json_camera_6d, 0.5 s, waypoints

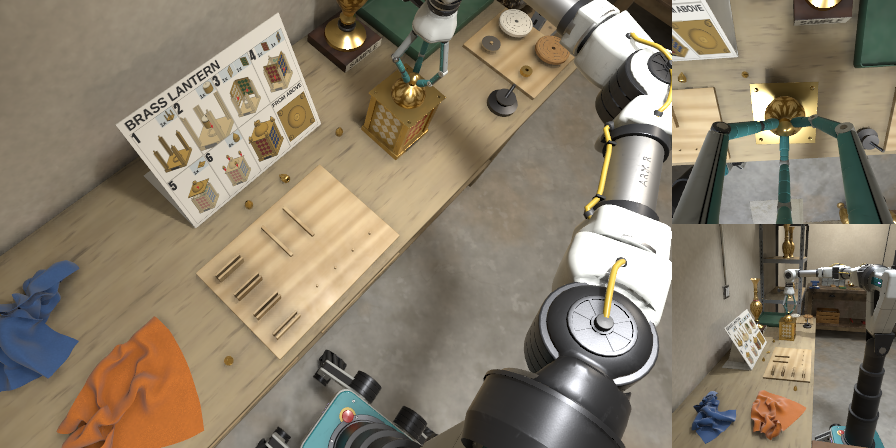R 174 -326 1021, -9 35 93, 97 -18 16, 19, tips 0 -15 198, 15 9 199, -13 8 199. Base. Camera 1808, 9 -37 -93
{"arm": {"position": [0.174, -0.326, 1.021], "rotation": [-0.221, -0.919, 0.327, 0.971, -0.176, 0.162], "gripper": 0.019, "thumb": [0.000, -0.015, 0.198], "index": [0.015, 0.009, 0.199], "middle": [-0.013, 0.008, 0.199]}, "base": [0.000, 0.000, 0.000]}

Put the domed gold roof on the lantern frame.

{"arm": {"position": [0.173, -0.323, 1.027], "rotation": [-0.222, -0.917, 0.331, 0.971, -0.177, 0.161], "gripper": 0.013, "thumb": [0.000, -0.016, 0.198], "index": [0.016, 0.009, 0.199], "middle": [-0.014, 0.008, 0.199]}, "base": [0.000, 0.001, 0.000]}
